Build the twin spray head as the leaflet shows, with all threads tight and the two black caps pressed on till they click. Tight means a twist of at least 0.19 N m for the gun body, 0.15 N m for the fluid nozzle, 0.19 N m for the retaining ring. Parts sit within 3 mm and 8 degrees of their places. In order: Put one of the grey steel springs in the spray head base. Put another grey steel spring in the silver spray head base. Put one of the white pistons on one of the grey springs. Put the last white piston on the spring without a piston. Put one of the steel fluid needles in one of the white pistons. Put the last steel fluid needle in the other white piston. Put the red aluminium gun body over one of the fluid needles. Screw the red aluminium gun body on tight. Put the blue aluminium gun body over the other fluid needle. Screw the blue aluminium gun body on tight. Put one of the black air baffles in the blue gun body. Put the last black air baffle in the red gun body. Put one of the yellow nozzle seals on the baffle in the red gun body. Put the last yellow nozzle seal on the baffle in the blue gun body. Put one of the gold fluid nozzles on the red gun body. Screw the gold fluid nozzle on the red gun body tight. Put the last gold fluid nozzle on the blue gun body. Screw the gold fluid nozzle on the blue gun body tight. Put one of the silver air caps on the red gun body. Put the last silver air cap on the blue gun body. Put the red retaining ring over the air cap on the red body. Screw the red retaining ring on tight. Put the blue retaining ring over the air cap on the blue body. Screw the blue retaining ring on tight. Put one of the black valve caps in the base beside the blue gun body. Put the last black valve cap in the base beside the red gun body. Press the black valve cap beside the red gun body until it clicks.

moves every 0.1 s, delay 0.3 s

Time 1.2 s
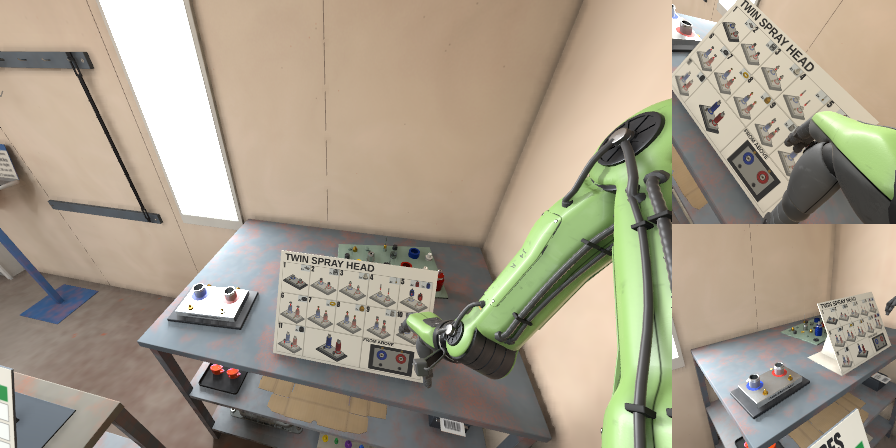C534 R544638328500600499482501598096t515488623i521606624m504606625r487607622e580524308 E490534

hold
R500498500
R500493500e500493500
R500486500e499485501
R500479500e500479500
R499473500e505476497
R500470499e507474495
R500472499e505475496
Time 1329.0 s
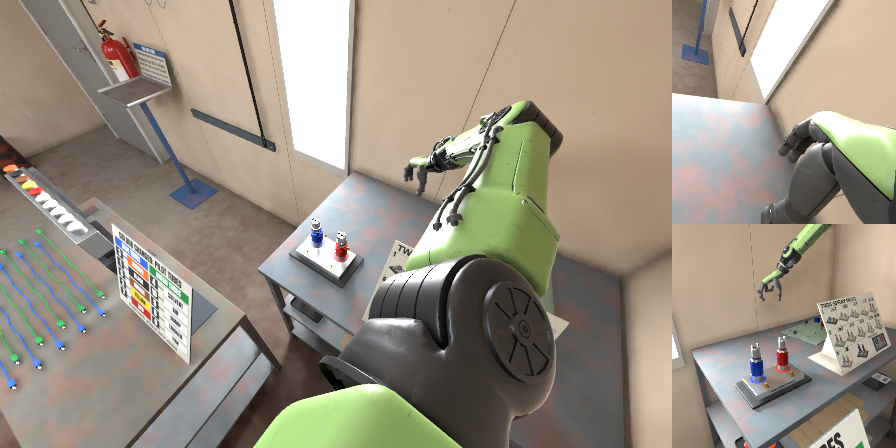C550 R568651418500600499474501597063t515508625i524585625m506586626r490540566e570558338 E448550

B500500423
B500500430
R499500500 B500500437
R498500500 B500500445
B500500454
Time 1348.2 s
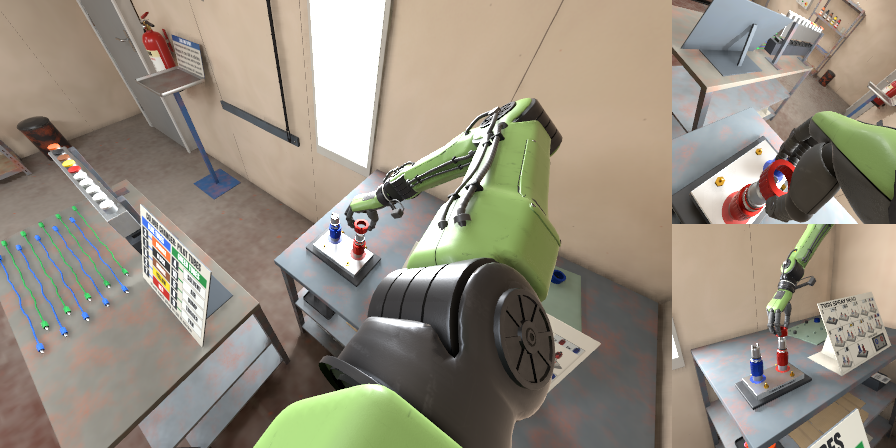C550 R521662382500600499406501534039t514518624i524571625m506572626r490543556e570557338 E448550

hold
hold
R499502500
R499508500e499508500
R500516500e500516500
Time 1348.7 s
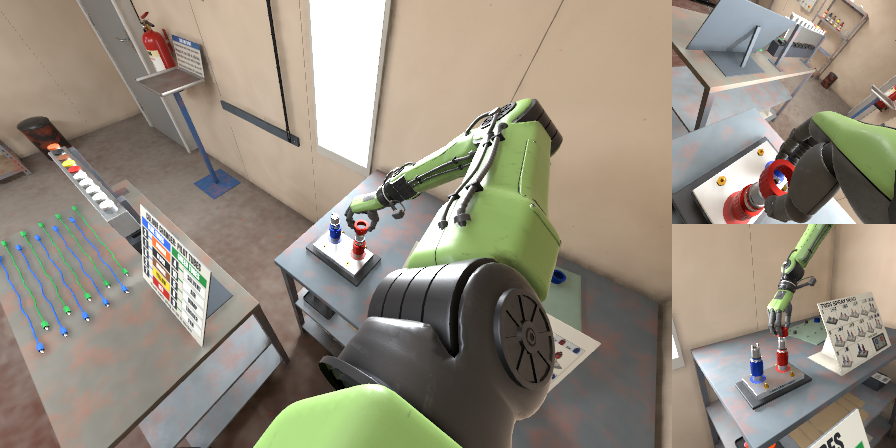C550 R521662381500600499405501532038t516518624i524571625m505571625r490543556e570557338 E448550

R500519500e500519500
R500515501e500515500
Rt499510499m500495499
hold
hold
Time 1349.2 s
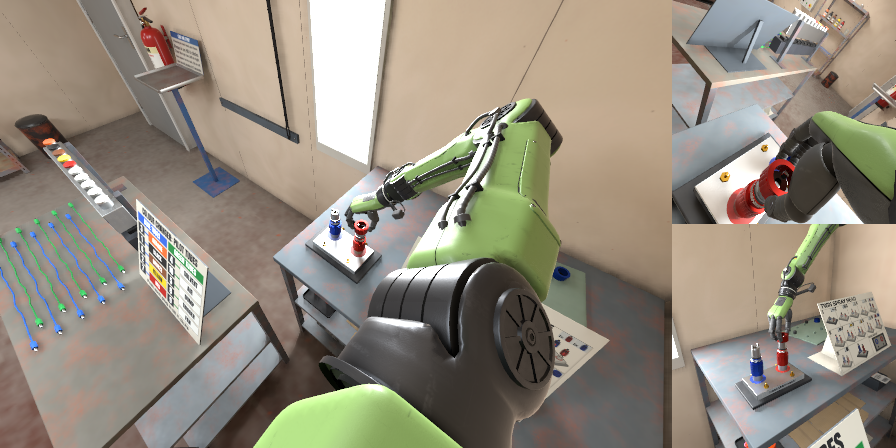C550 R521662381500600499405501532038t516518624i524571625m505571625r490543556e570556338 E448550

hold
R500501499
hold
hold
R500499500500499500500
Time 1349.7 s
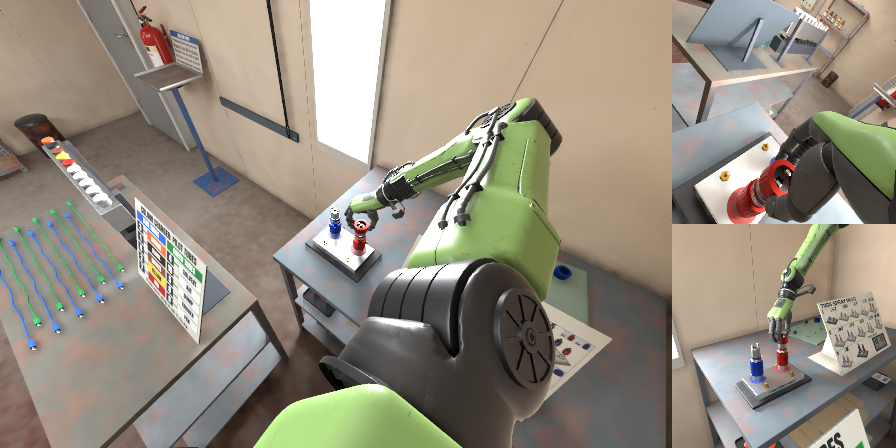C550 R521662382500600499405501532038t515518624i524571625m505572626r490543556e570557338 E448550

hold
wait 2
R500503499
R500508499e500508500
R499513500e499513500
R499513500e499513501
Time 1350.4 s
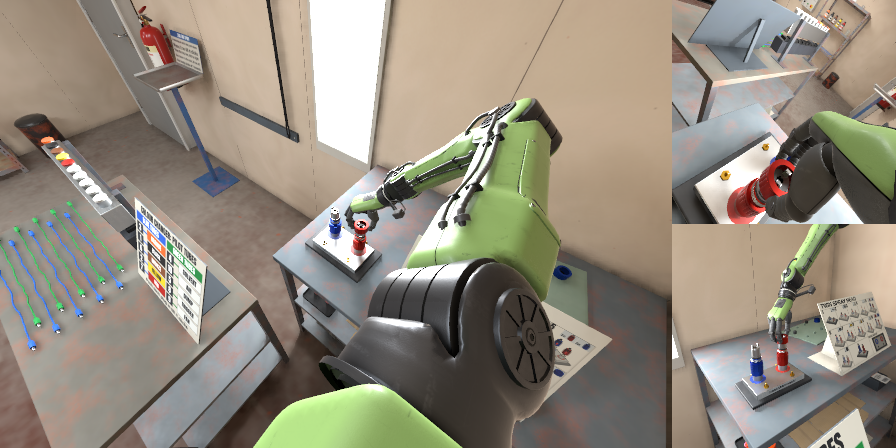C550 R521662382500600499405501531038t515518624i524571625m505572626r490543556e570557338 E448550

Re499508500
R500502500
hold
hold
hold
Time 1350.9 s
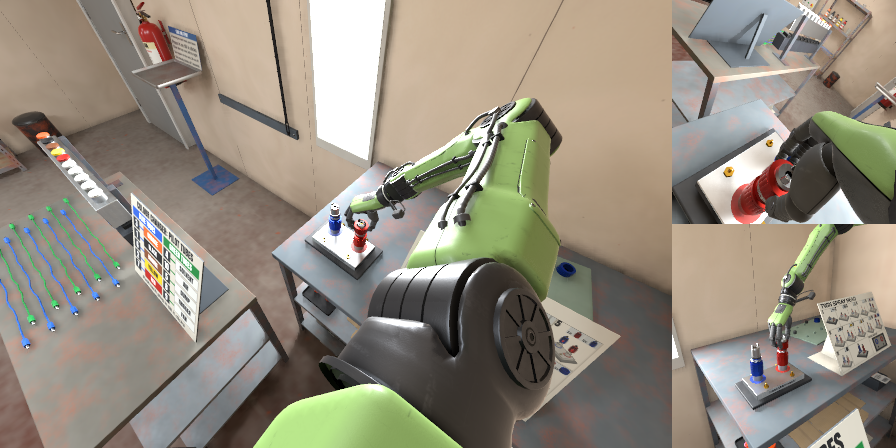C550 R521662381500600499405501531038t515518624i524571625m505572626r490543556e570557338 E448550

hold
R500504500e500503500
R500509500e500509500
R500511500e499511500
hold
R500502500
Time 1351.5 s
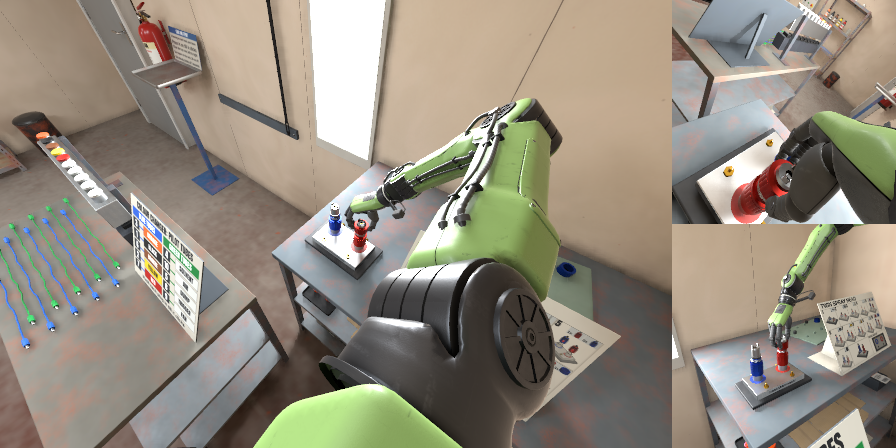C550 R521662382500600499405501531038t515518624i524571625m505572626r490543556e570557338 E448550

hold
hold
R500501500498504500500
R500501500496509501500
R500502500495512501500
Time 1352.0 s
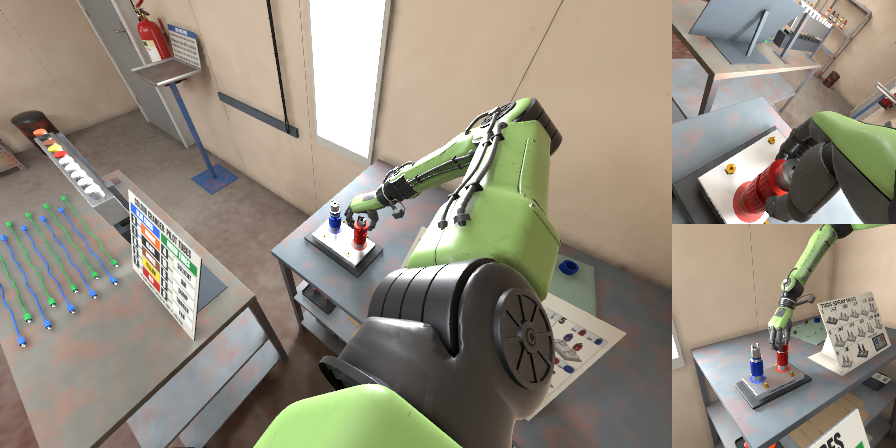C550 R521661382500600500405501531038t514518624i524571625m505572626r490543556e570557339 E448550

R500502500495511501500t503509499m501494498
R501502500496507501500
Rt502507499m500496498
Rt500502500i500499500m500498500
Rt499499500i500501500m499501501
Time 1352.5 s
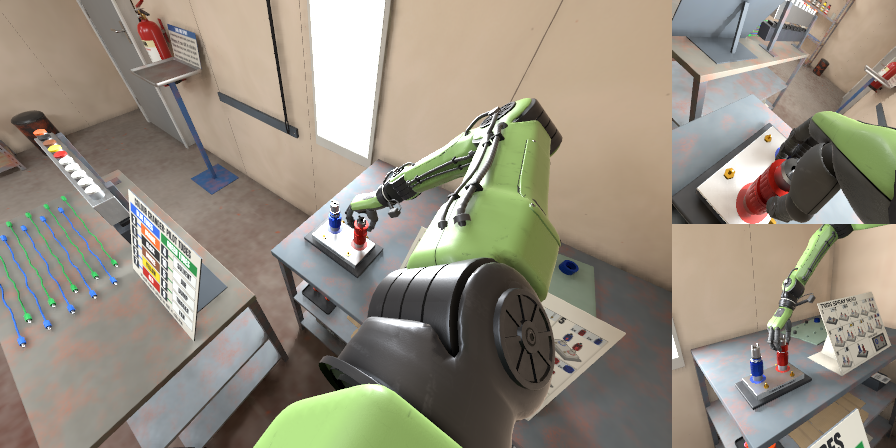C550 R521662382499600494410502544038t513518624i524571625m505572626r490543556e570557339 E448550

Rt499498500i500502500m500502501
Rt500497500i500503500m500503500
Rt500496500i500504500m500504500
Rt501490500i500512500m500513499r500498504
Rt501493500m501510499r500497506
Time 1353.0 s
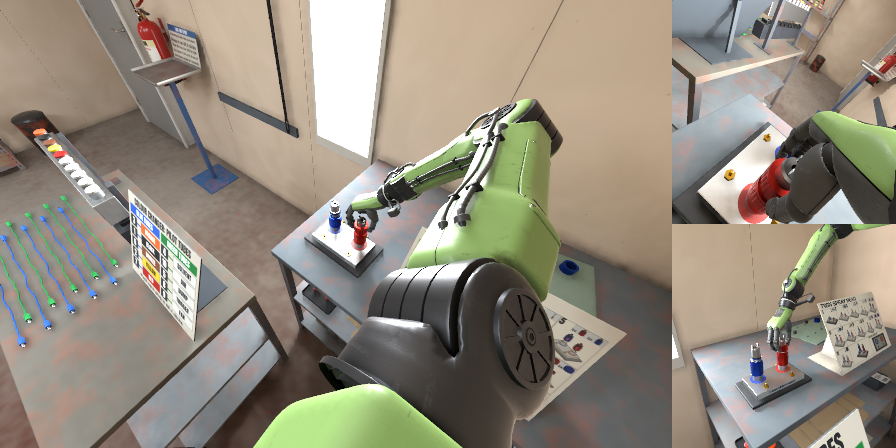C550 R521662382498600492411502546042t513516624i524573625m505574626r490543556e570557338 E448550

R499500500r500497507
Rt501499500i499502500m501501500r500499506
Ri499501500
Rr500501502
hold
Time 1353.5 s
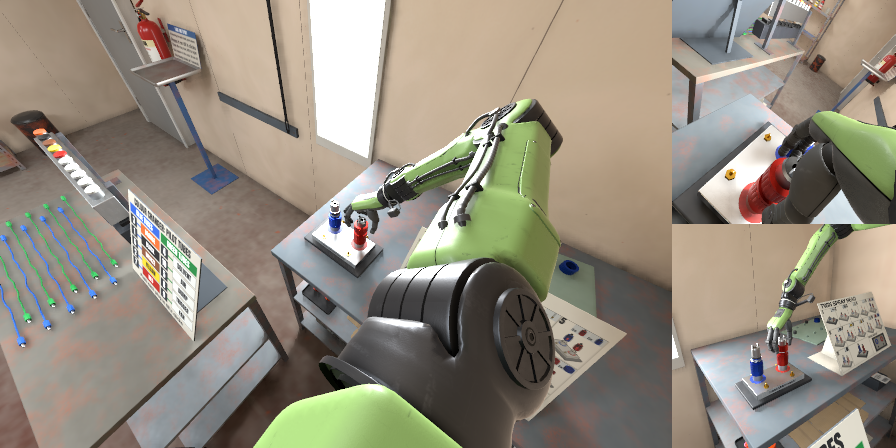C550 R521662382498600492411502546062t514508624i524585625m506586625r490540563e570557338 E448550

Rr500500501
hold
R500499500
R500496500e500495500
R500490500e500490500
R500488499e500487500
R500492499e500491500
hold
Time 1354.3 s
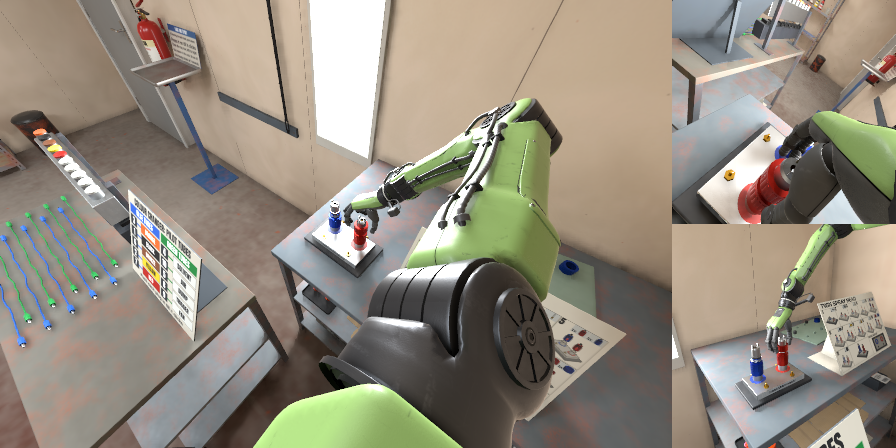C550 R521662382498600492411502546063t515507624i523586625m506586625r490540566e570558338 E448550

hold
R500503499505496498500t500501500i500499500m500499500
R499506497510491497500t500504500i500498500m500498500
R498506496513489496500t500501500i500499500m500499500
R499506497513490496500
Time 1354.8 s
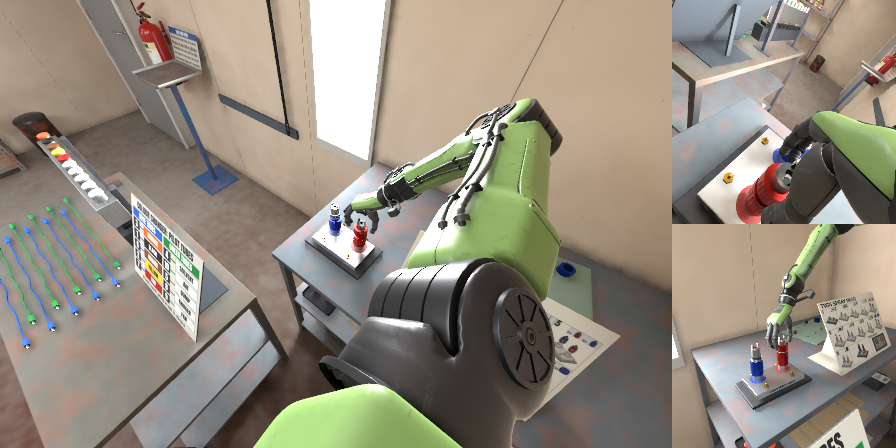C550 R521662382498600492411502546063t515507624i523586625m506586625r490540566e570557338 E448550

R499503498508494498500
hold
hold
hold
R500500500t500505500i500495500m500495500
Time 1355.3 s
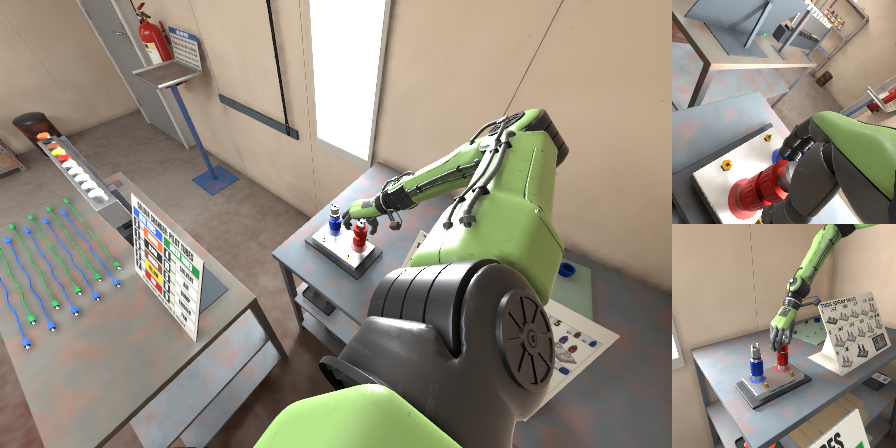C550 R521665381503599511405500533060t515509624i523584625m506585625r490540566e573560336 E448550

hold
Ri500495500m500495500
Rt500504500i500495500m500495500
Rt500504500i500495500m500495500
Rt500504500i500495500m500495500
Rt500504500i500495500m500495500
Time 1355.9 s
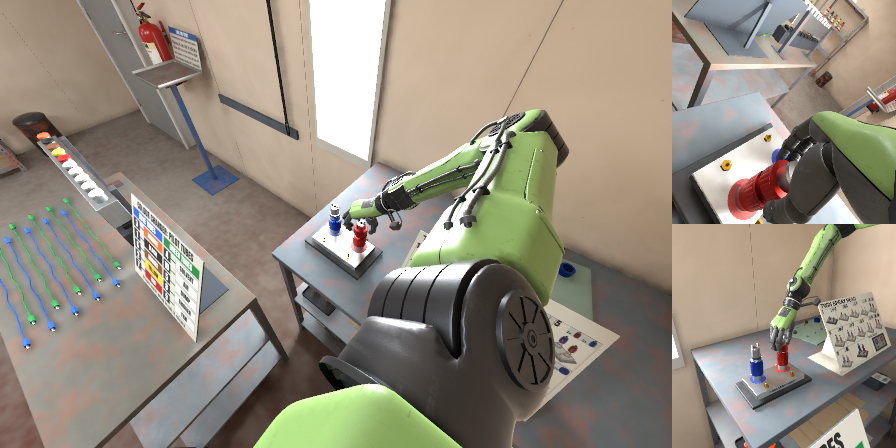C550 R521665381503599510405500533051t515513624i523579625m506579625r490540566e573560336 E448550

Rt500504500i500495500m500495500
Rt500499500i500495500m500499500
Rt500503499i500499499m500498499
Rt500508498i500498499m500496498r500501498
Rt501511498i500497499r500500497
Rt500509499m500496499r500500497
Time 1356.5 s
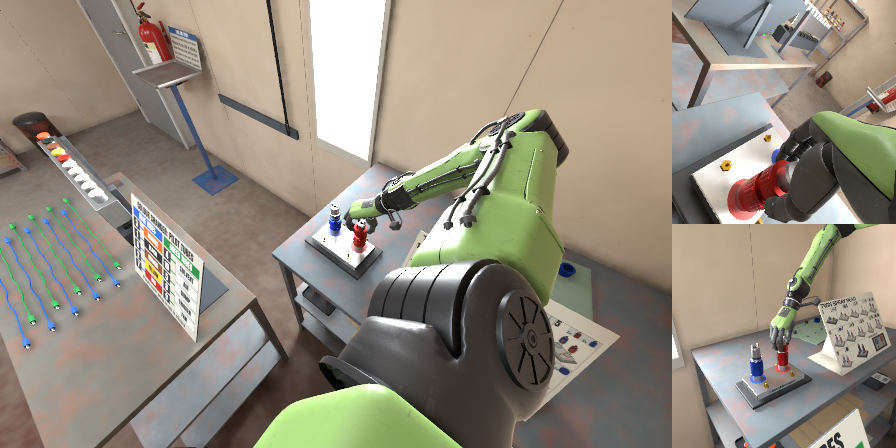C550 R521665381503599510405500533041t515517624i524572626m506573626r490540566e573560336 E448550

Rt500509499m500495499r500500497
R500500500499503500500t500510499i499495500m500494499r500500497
R499500501497509501500r500500497
R499500501495514502500t501511498i499494499m500493498r500500497
R500501501494516502500r500501497
R500502501495516502500
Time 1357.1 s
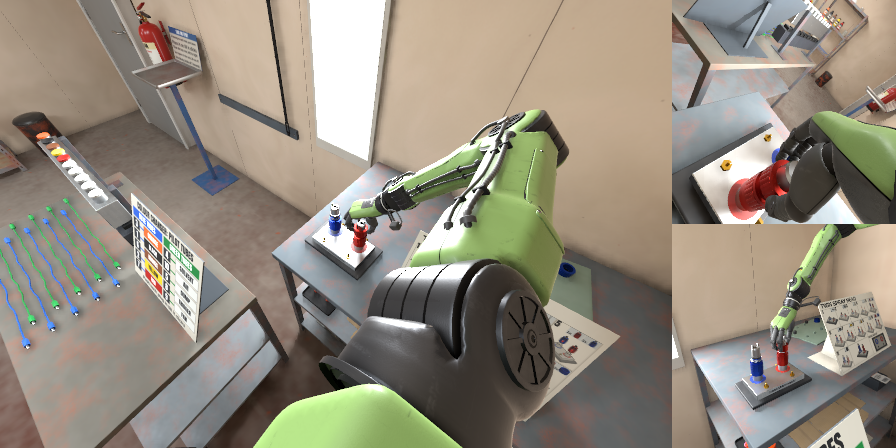C550 R521665381503599510406500534039t515519624i524572625m506573625r490540561e573560336 E448550

R500502501495516502500r500501498
R501502501496516502500
R501503501497516501500
R500503500499516500500i499496499m500495499r499501499
R500503499501516498500
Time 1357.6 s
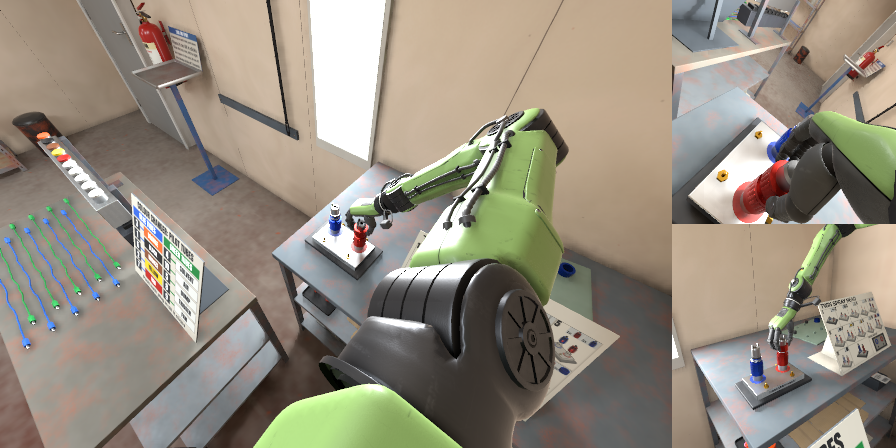C550 R520665382501600500418501558038t514518624i524571625m506572625r490541557e573560337 E448550

R501502499502516498500
R501501499501516499500t503513499r500501500
R502500499500516500500
R502500499499516501500
R502500500499516501500
